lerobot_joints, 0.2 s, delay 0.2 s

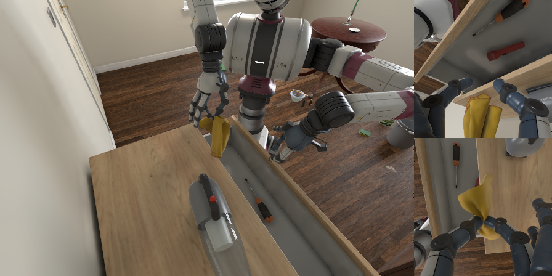R joints 167 11 28 123 -25 -34 87, 437 -99 368, 22 15 -96, 70 -71 5, 0, tips 0 -9 145, 23 78 145, 0 8 147, -23 77 145. L joints 99 51 89 115 -72 -70 -121, 461 121 279, -3 -42 -91, 100 -5 0, 29, tips 0 25 145, 23 -102 129, 0 -22 147, -23 -100 132. Torso joints 241. Camera 962 45 826, -65 -21 -73, -31 95 0
{"right_j1.pos": 167.3, "right_j2.pos": 10.7, "right_j3.pos": 27.9, "right_j4.pos": 123.5, "right_j5.pos": -24.5, "right_j6.pos": -34.2, "right_j7.pos": 86.6, "right_grip.pos": 0, "right_thumb_x.pos": 0.0, "right_thumb_y.pos": -9.2, "right_thumb_z.pos": 145.0, "right_index_x.pos": 23.0, "right_index_y.pos": 77.9, "right_index_z.pos": 145.0, "right_middle_x.pos": 0.0, "right_middle_y.pos": 7.8, "right_middle_z.pos": 147.4, "right_ring_x.pos": -23.0, "right_ring_y.pos": 77.3, "right_ring_z.pos": 144.8, "left_j1.pos": 98.6, "left_j2.pos": 51.2, "left_j3.pos": 88.7, "left_j4.pos": 114.9, "left_j5.pos": -72.2, "left_j6.pos": -69.9, "left_j7.pos": -121.5, "left_grip.pos": 23, "left_thumb_x.pos": 0.0, "left_thumb_y.pos": 24.6, "left_thumb_z.pos": 145.0, "left_index_x.pos": 23.0, "left_index_y.pos": -102.3, "left_index_z.pos": 129.3, "left_middle_x.pos": 0.0, "left_middle_y.pos": -22.4, "left_middle_z.pos": 146.5, "left_ring_x.pos": -23.0, "left_ring_y.pos": -99.5, "left_ring_z.pos": 131.9, "t1.pos": 241.4}

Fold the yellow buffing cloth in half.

{"right_j1.pos": 167.3, "right_j2.pos": 10.8, "right_j3.pos": 28.0, "right_j4.pos": 123.5, "right_j5.pos": -24.6, "right_j6.pos": -34.3, "right_j7.pos": 86.4, "right_grip.pos": 0, "right_thumb_x.pos": 0.0, "right_thumb_y.pos": 18.4, "right_thumb_z.pos": 128.3, "right_index_x.pos": 23.0, "right_index_y.pos": 77.6, "right_index_z.pos": 145.4, "right_middle_x.pos": 0.0, "right_middle_y.pos": -33.3, "right_middle_z.pos": 116.7, "right_ring_x.pos": -23.0, "right_ring_y.pos": 77.4, "right_ring_z.pos": 144.7, "left_j1.pos": 98.6, "left_j2.pos": 51.3, "left_j3.pos": 88.7, "left_j4.pos": 114.9, "left_j5.pos": -72.2, "left_j6.pos": -69.9, "left_j7.pos": -121.5, "left_grip.pos": 23, "left_thumb_x.pos": 0.0, "left_thumb_y.pos": 25.1, "left_thumb_z.pos": 144.7, "left_index_x.pos": 23.0, "left_index_y.pos": -102.5, "left_index_z.pos": 129.4, "left_middle_x.pos": 0.0, "left_middle_y.pos": -22.7, "left_middle_z.pos": 146.6, "left_ring_x.pos": -23.0, "left_ring_y.pos": -103.5, "left_ring_z.pos": 128.0, "t1.pos": 241.4}
